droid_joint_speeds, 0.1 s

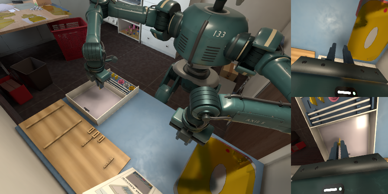R joints 103 55 -112 104 -87 89 -132, 433 -306 882, -11 -17 -98, 1 99 -17, 8. L joints 93 37 -90 98 97 -95 62, 454 146 929, -9 1 -100, -1 100 1, 22. Torso joints 338. Base. Camera 728 145 1371, -57 -36 -74, -60 80 8

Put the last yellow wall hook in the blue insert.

[0.38, 0.63, -0.44, 0.75, -0.17, 0.18, 0.10, 1.00, 0.00, 0.00, 0.00, 0.01, 0.00, 0.00, 0.00, 0.80, 0.000, 0.000, 0.000, 0.00]
